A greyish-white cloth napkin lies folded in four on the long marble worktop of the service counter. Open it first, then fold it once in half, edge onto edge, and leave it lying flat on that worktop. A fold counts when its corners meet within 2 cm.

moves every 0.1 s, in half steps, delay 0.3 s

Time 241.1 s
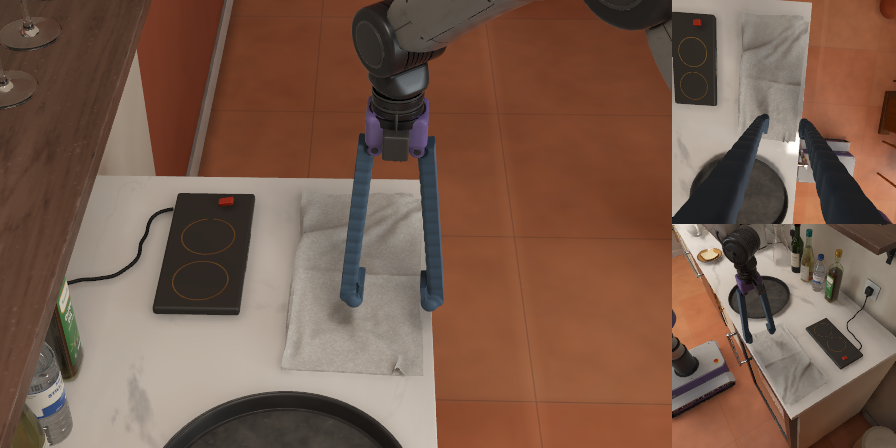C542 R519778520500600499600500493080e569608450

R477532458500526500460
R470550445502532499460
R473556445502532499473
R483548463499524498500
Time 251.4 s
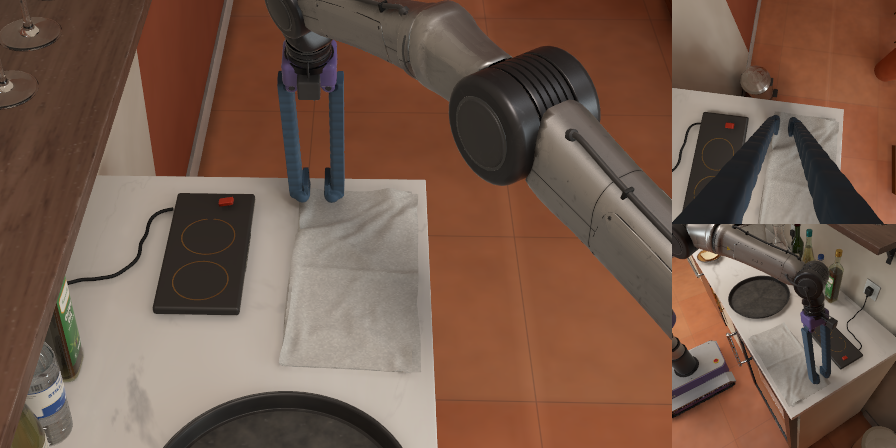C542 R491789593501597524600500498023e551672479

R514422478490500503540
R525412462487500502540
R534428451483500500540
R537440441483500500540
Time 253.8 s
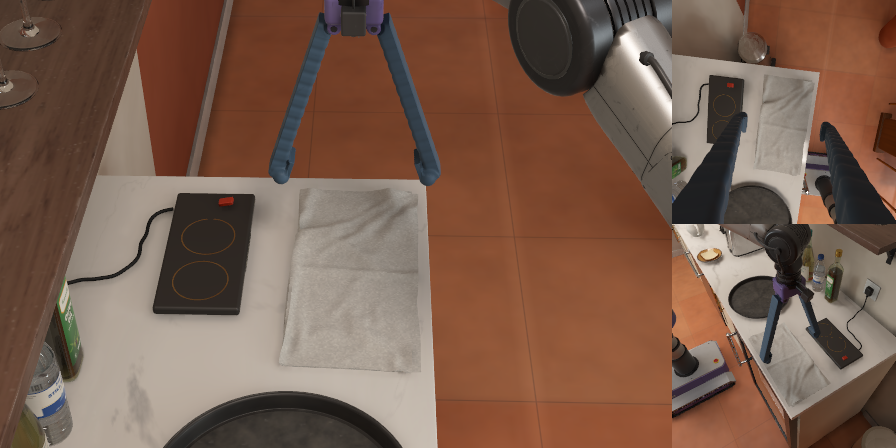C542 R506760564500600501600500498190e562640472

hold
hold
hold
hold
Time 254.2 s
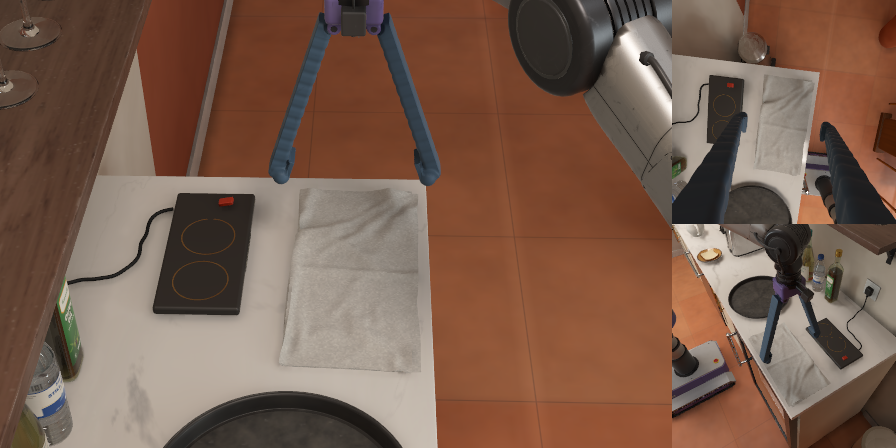C542 R506760564500600501600500498190e562640472

done
